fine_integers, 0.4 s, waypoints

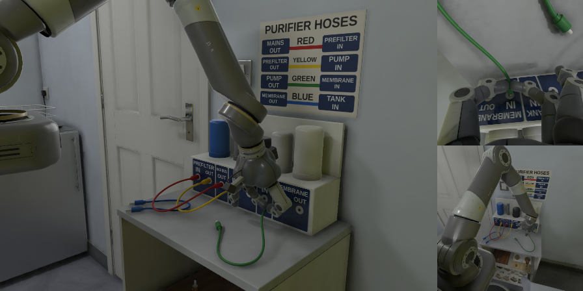R 614 -149 60, 40 10 -91, -4 100 9, 1, tips 0 -14 158, 30 97 175, 0 10 161, -30 99 175. Camera 40 -728 394, 57 79 -21, 81 -59 0
61425,-14880,5998,-243,27224,1345,129,0,-1445,15828,3034,9721,17476,0,1014,16096,-3034,9852,17467

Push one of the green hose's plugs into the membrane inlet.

62312,-14738,6082,-193,27216,1314,51,0,-895,15478,3034,9559,17556,0,-42,15442,-3034,9555,17561
